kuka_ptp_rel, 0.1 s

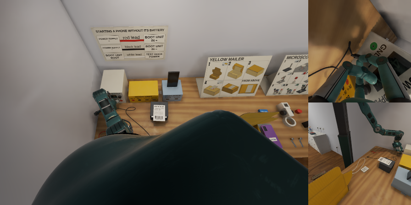R joints 9 29 56 3 -89 31, 582 -115 48, 44 -37 -82, 63 -53 57, 12, tips 0 29 104, 6 3 148, -7 4 149. Torso joints 745. Base. Head -42 62. Camera 77 -43 861, 35 -31 -88, -67 -74 0

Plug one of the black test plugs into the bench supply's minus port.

PTP_REL {A1 -0.01, A2 -0.12, A3 0.26, A4 0.00, A5 -0.12, A6 0.01}
GRIP(0.0)
